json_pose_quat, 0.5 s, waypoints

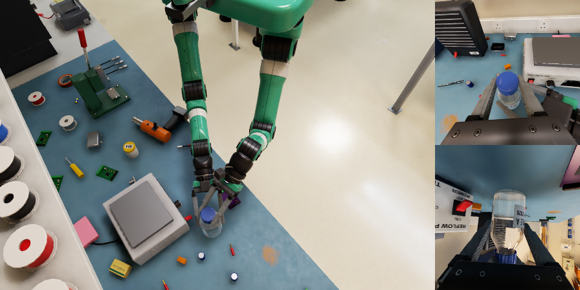R 518 264 69, 68 60 -42, -66 75 0, 69. L 519 265 137, 81 -11 -58, -13 -99 0, 46. Base. Camera 722 528 1020, -41 -37 -84, -57 82 -8
{"right": {"position": [0.518, 0.264, 0.069], "rotation": [0.502, -0.299, 0.789, 0.189], "gripper": 0.069}, "left": {"position": [0.519, 0.265, 0.137], "rotation": [0.030, 0.886, -0.059, 0.458], "gripper": 0.046}, "base": [0.000, 0.000, 0.000]}

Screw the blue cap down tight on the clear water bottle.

{"right": {"rotation": [0.509, -0.297, 0.784, 0.192], "gripper": 0.059}, "left": {"position": [0.519, 0.265, 0.134], "rotation": [0.118, 0.858, -0.226, 0.445], "gripper": 0.043}}
